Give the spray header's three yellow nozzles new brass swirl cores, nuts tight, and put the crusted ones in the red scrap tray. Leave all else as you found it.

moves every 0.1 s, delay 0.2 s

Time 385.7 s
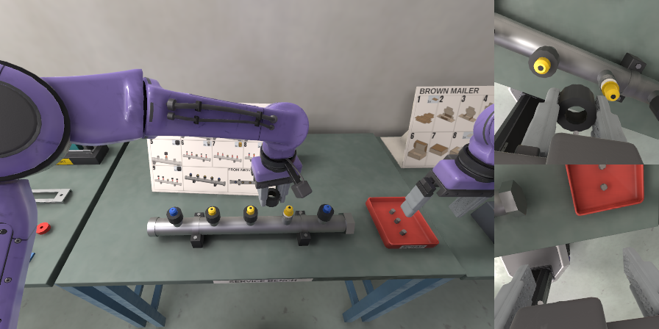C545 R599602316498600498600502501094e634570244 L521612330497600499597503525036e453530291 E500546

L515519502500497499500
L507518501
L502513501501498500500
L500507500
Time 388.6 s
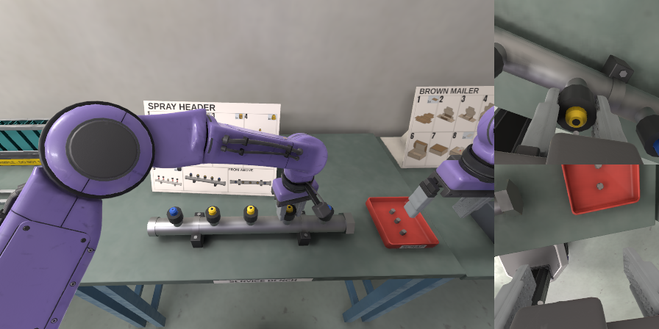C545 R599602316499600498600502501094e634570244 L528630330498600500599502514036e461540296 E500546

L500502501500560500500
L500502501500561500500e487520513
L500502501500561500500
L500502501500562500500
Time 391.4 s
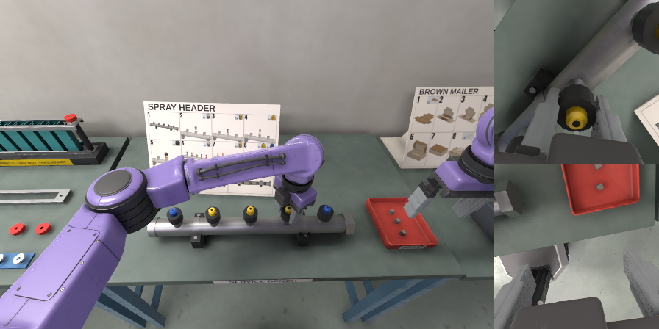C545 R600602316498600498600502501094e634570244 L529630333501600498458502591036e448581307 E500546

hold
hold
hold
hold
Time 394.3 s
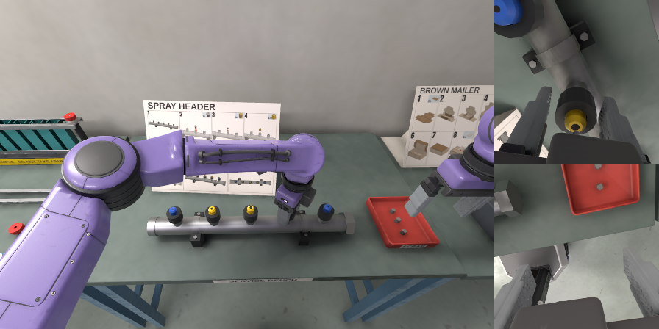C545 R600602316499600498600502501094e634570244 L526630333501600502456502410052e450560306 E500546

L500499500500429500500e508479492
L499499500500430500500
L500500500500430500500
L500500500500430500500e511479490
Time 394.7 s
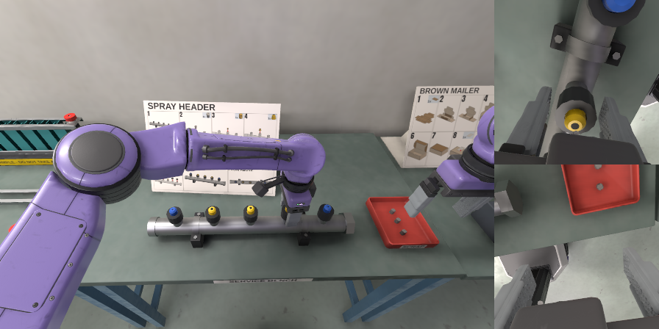C545 R600602316499600498600502501094e634570244 L526630331499600502530503405052e452553303 E500546

L500500500500430500500
L500499500500430500500
L499499500500429500500e513480487
L499499500500431500500
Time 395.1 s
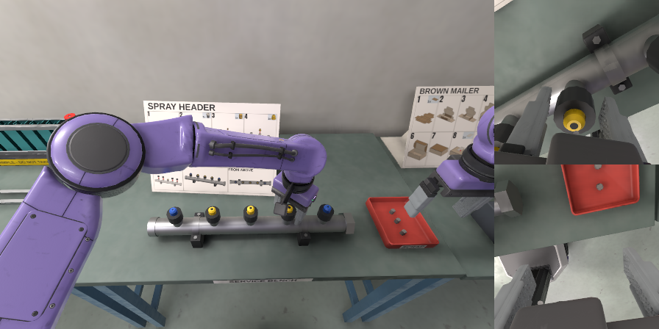C545 R600602316499600498600502501094e634570244 L527630330497600501591503459052e456546300 E500546

L499499500500440500500
L500500500500452500500
L500500501500469499500
hold
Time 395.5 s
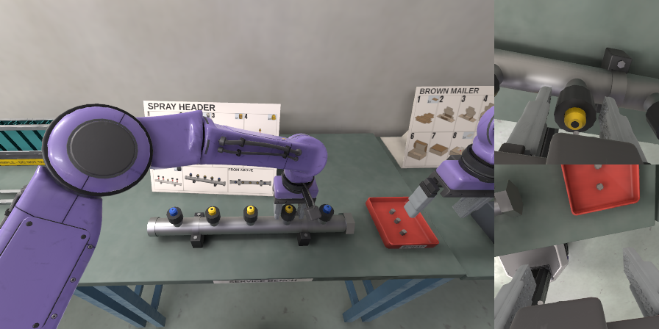C545 R600602316499600498600502501094e634570244 L528630330497600499599503516052e461541296 E500546

hold
L499500500500498500500
hold
hold
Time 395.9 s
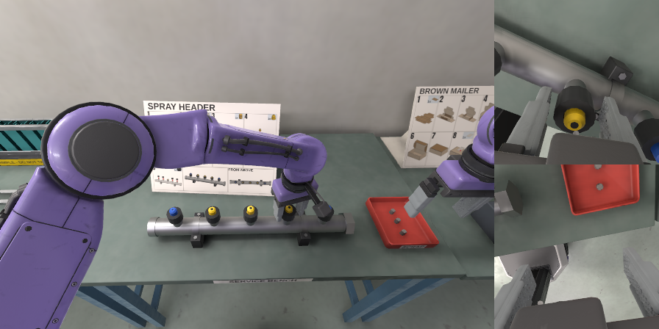C545 R600602316499600498600501501094e634570244 L529630331498600499595502530052e462540295 E500546

L500500500500500500460
L500500500500500500460
L500500500500500500460
L500499500500500500490
L500499500500500500490
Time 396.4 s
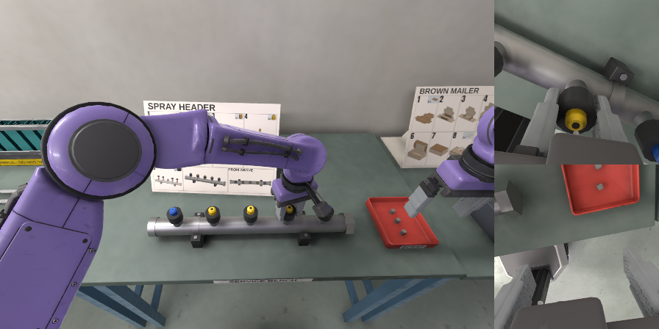C545 R600602316499600498600501501094e634570244 L528630331498600499595502530037e462540295 E500546

L500499500500500500490
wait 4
L501500500500509500500
L501500500500520500500e493506506
L501500500500535500500
L501500500500547500500
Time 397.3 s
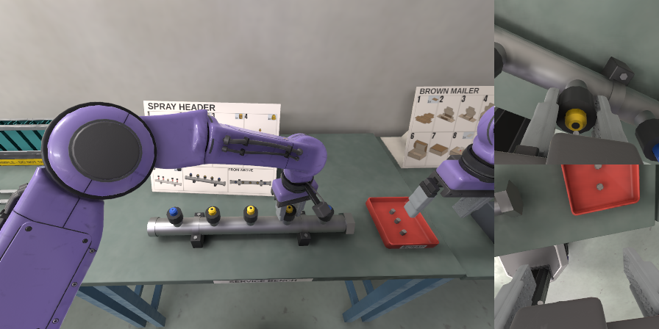C545 R600602316499600498600501501094e634570244 L528630331498600499597503523037e461540295 E500546

L500500500500556500500e486516512
L500500500500560500500
L500500500500561500500
L500500500500561500500e487520512
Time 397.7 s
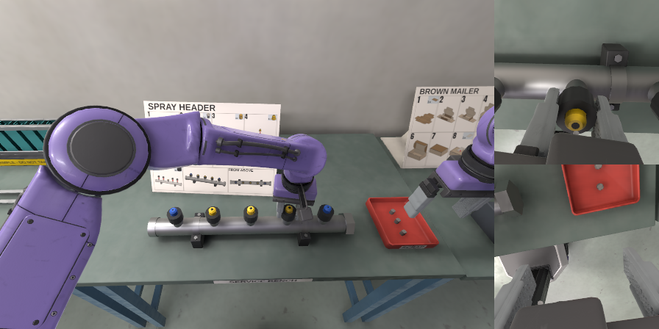C545 R600602316498600498600502501094e634570244 L527630330497600500596503471037e457544299 E500546

L500500500500561500500
L500500500500561500500
L500500500500561500500e490520509
L500500500500561500500
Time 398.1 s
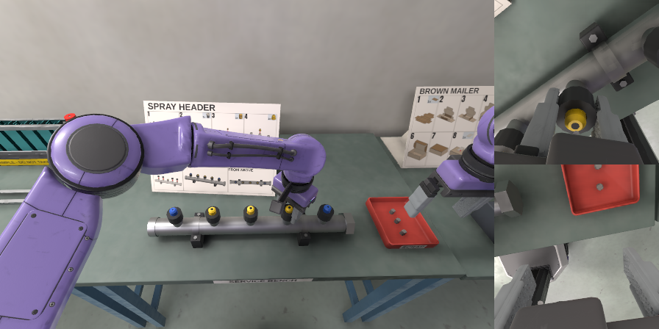C545 R600602316498600498600502501094e634570244 L526630331498600502558502419037e454550302 E500546

L500500500500561500500e491522508
L500500500500561500500
L500500500500561500500
L500500500500561500500e493521506
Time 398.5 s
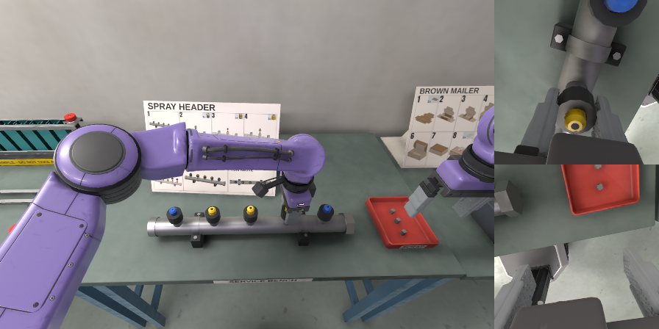C545 R600602316499600498600502501094e634570244 L526630332500600502488502401037e451556305 E500546

L500500500500561500500
L500499500500561500500
L500499500500561500500e496520504
L500499501500561500500
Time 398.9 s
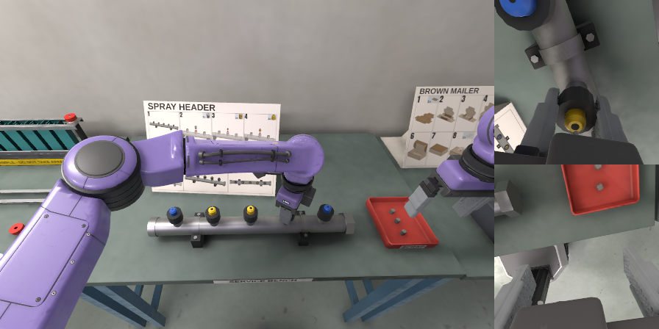C545 R600602316498600498600502501094e634570244 L526631333501600502436502423037e449562306 E500546

L500500501500561500500e497522503
L500500501500561500500
L500500501500561500500e499520502
L500500501500561500500
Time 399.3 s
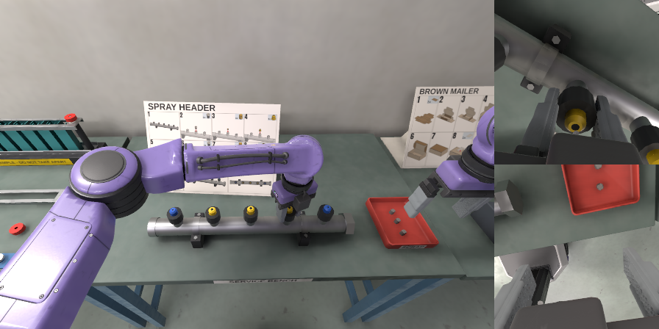C545 R600602316498600498600502501094e634570244 L527631334502600501401502485037e448569307 E500546

L500500501500561500500e499519501
L500500501500561500500
L500500500500561500500e501520500
L500500500500561500500
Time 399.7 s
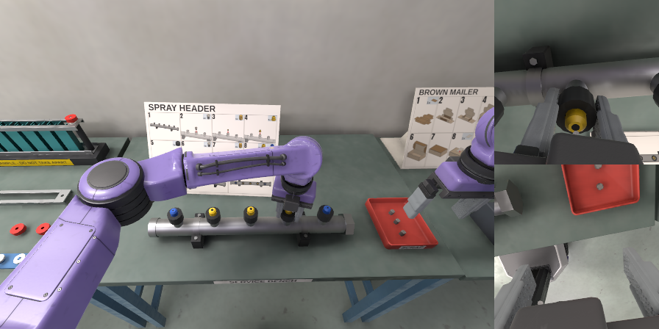C545 R600602316498600498600502501094e634570244 L528631334502600499409503541037e447575308 E500546

L500500500500561500500e502519499
L500500500500559500500
L501500500500552500500
L501500500500542500500e503513499
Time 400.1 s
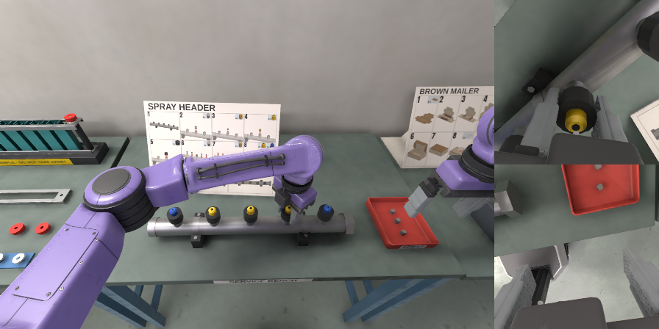C545 R600602316499600498600502501094e634570244 L529631333502600498452502588037e447580307 E500546

L501500500500527500500
hold
L501500500500506500500
hold
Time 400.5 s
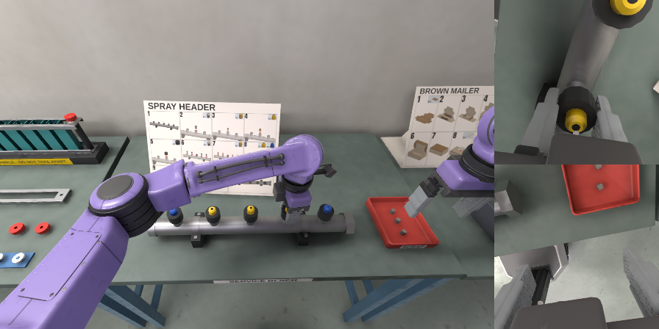C545 R600601316499600498600501501094e634570244 L529630333501600498488503599037e448583307 E500546

hold
hold
L501500500500499500515
hold
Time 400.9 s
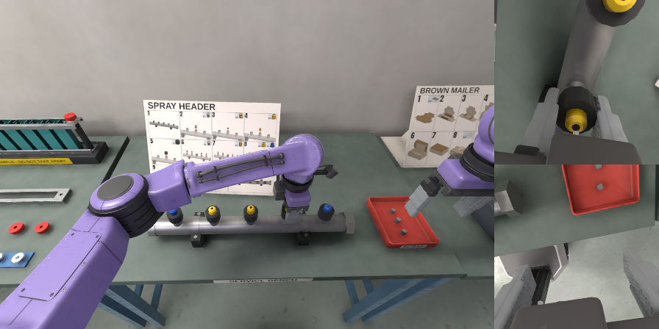C545 R600601316499600498600501501094e634570244 L529630333501600498489502599037e448583307 E500546

hold
L500500499500500500500
hold
hold
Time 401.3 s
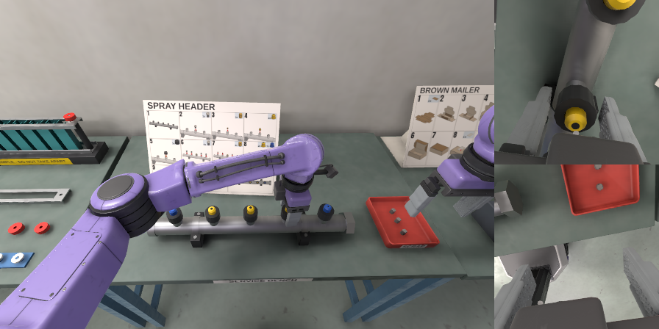C545 R600601316498600498600502501094e634570244 L529630333501600498488502599052e448583307 E500546

hold
L500500500500489500500
L500500500500477500500
L500500500500460500500e499489501
L499499500500446500500
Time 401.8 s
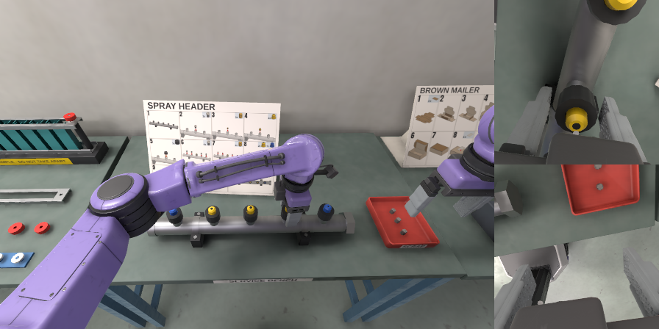C545 R600601316498600498600502501094e634570244 L529630333501600498484502599052e448582307 E500546

L500500500500436500500e499483501
L500500500500432500500
L500500500500430500500e499481500
L499499501500430500500
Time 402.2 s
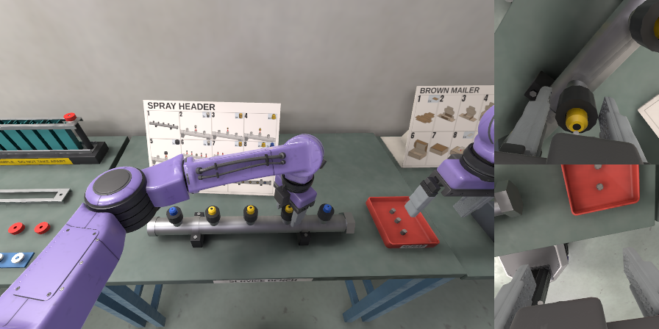C545 R600601316499600498600502501094e634570244 L529630334502600498434502575052e447577307 E500546

L499499500500430500500e501480500
Re500500500 L499499500500430500500
L500499500500429500500
L500500500500429500500
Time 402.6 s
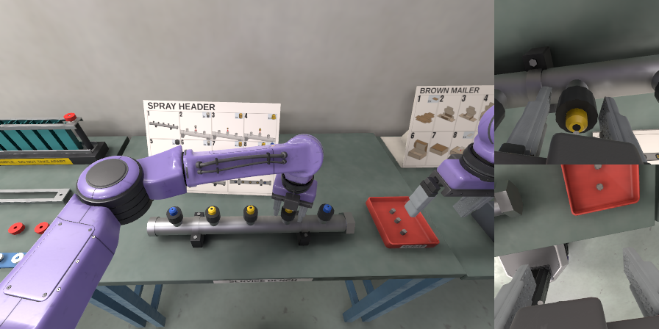C545 R600602316498600498600502501094e634570244 L527631334502600500400502501052e447571307 E500546

L500499500500429500500e504476497
L500499500500430500500
L500500500500430500500e505478496
L499500500500430500500
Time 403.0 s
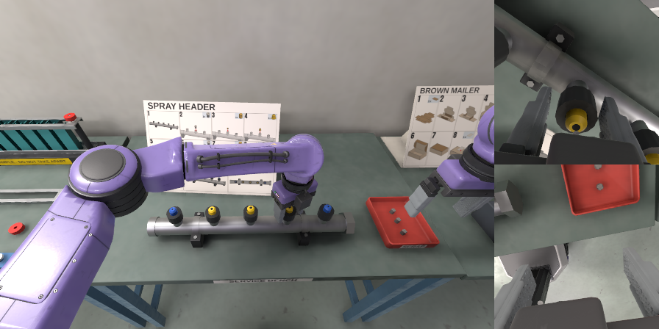C545 R600602316499600498600502501094e634570244 L526630333502600502421502439052e448564306 E500546

L499500500500429500500e506479494
L500499500500429500500
L500500500500429500500
L500499500500430500500e509479492
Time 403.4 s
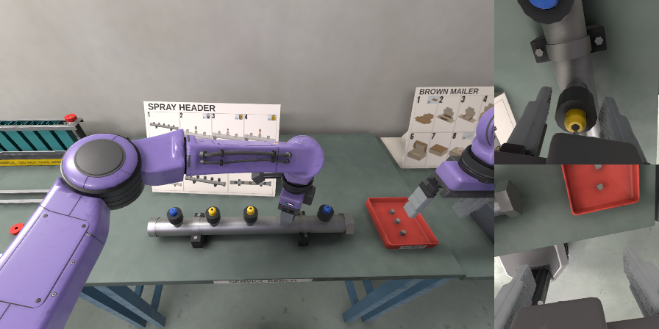C545 R600602316498600498600502501094e634570244 L526631332500600503493503400052e451557305 E500546

L500499500500430500500
L500499500500430499500
L500500501500430499500e512479489
L499500500500429500500
